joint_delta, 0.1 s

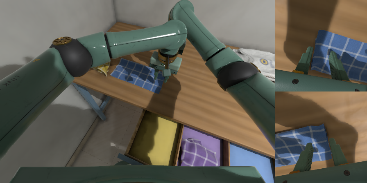R joints 77 13 -48 59 114 -143 -67, 603 -147 876, -14 6 -99, -38 -93 0, 36. L joints 93 -9 -87 65 114 -108 86, 504 -108 875, 3 -1 -100, 38 92 0, 36. Torso joints 255. Base. Head 0 57. Camera 172 0 1275, 54 0 -84, 0 -100 0

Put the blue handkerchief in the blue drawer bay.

R502495500493496501497500 L499503501502500501498500 B501503500
